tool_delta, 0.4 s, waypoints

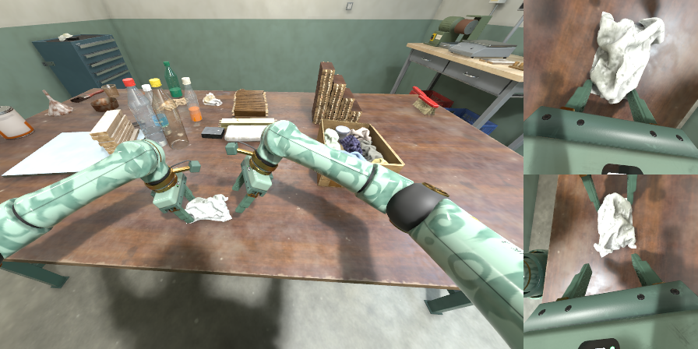R -67 395 314, -52 84 -14, -23 2 97, 72. L -217 443 308, 22 97 4, 16 0 -99, 64. Camera 1258, 0 70 72, 100 0 0

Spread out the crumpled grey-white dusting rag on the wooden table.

R506516536502525494492 L496501508500499500501
